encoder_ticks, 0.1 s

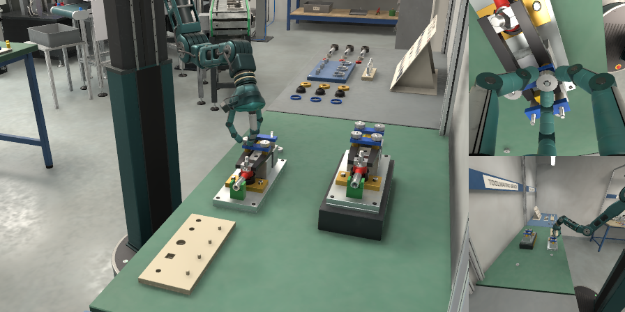R joints 12 24 82 -10 -67 -165, 565 -119 129, 0 0 -100, -90 44 0, 24, tips 0 -20 152, 18 10 152, -18 10 153. Torso joints 837. Base. Camera 1481 -1060 699, -65 63 -43, 70 71 -2
2182,2316,2983,1936,1287,168,24,0,-20,152,18,10,152,-18,10,153,837,0,0,2048

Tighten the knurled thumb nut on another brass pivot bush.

2182,2316,2983,1936,1287,168,7,0,-10,147,4,2,144,-4,2,144,837,0,0,2048
